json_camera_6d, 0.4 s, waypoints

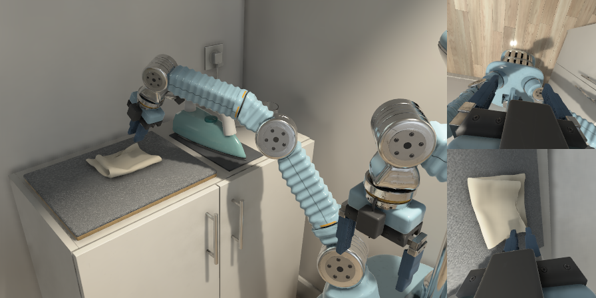R -241 -42 1184, -39 63 67, -60 -73 34, 18. L 231 174 664, 0 88 48, -66 -36 66, 94. Camera 1428, 0 -88 -48
{"right": {"position": [-0.241, -0.042, 1.184], "rotation": [-0.698, 0.266, -0.665, -0.598, -0.727, 0.337], "gripper": 0.018}, "left": {"position": [0.231, 0.174, 0.664], "rotation": [-0.750, 0.318, -0.580, -0.661, -0.362, 0.657], "gripper": 0.094}}

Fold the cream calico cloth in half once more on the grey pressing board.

{"right": {"position": [-0.246, -0.038, 1.211], "rotation": [-0.693, 0.351, -0.630, -0.625, -0.727, 0.283], "gripper": 0.006}, "left": {"position": [0.231, 0.174, 0.664], "rotation": [-0.750, 0.317, -0.580, -0.661, -0.363, 0.657], "gripper": 0.094}}
